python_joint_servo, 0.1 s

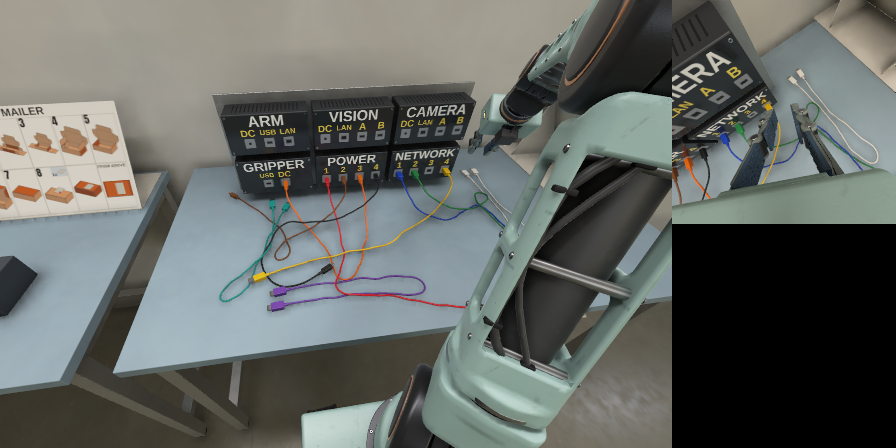R joints 38 19 4 95 14 31 -23, 585 -337 195, 57 -22 -79, -36 -93 0, 27. Torso joints 269. Base. Head -8 45. Camera 0 124 558, 70 -10 -71, -14 -99 0
arm.servo_j([0.672, 0.326, 0.078, 1.656, 0.242, 0.533, -0.409])
arm.gripper.move(0.027)
torso.move(0.269)
base.move(0.000, 0.000, 0.000)
head.move(-0.139, 0.787)

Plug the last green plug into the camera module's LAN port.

arm.servo_j([0.469, 0.262, -0.127, 1.630, 0.006, 0.604, 0.042])
arm.gripper.move(0.030)
head.move(-0.140, 0.789)
